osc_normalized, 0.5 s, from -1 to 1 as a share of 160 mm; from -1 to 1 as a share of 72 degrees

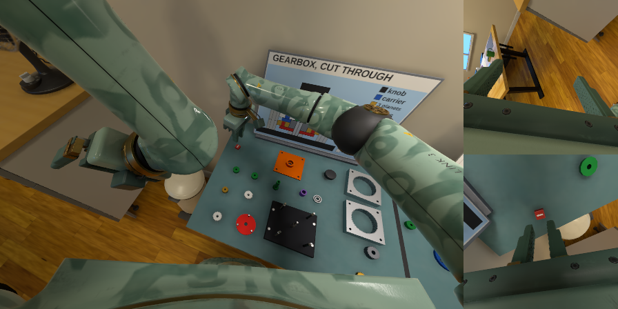R 560 0 841, 0 2 -100, -82 57 1, 20. L 291 242 1047, 3 85 -53, 20 -52 -83, 110. Base. Camera 157 3 1312, 56 3 -83, 5 -100 0

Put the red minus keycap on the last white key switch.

[0.010, -0.012, -0.260, 0.000, -0.003, 0.036, 0.43, 0.000, 0.000, 0.000, 0.000, 0.000, 0.000, -1.00, 0.000, 0.000, 0.000]
